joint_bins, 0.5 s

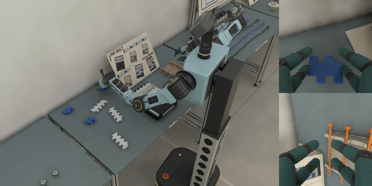R joints 41 110 -80 133 -158 31 80, 392 -435 109, 63 -11 -77, -76 13 -64, 20, tips 19 -18 131, 19 18 131, -19 18 131, -19 -18 131. L joints 41 7 -22 60 28 -58 76, 693 126 66, 57 -29 -77, -45 -89 0, 43, tips 19 29 131, 19 -30 131, -19 -36 132, -19 36 132. Torso joints 788. Base. Camera -340 1207 1327, 41 -62 -67, -83 -55 0

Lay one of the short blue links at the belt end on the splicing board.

128 128 128 128 128 128 128 46 128 128 128 128 128 128 128 128 128 128 128 128 132 131 130 147 127 108 136 99 128 128 128 128 128 128 128 128 128 128 128 128 128 128 128 128
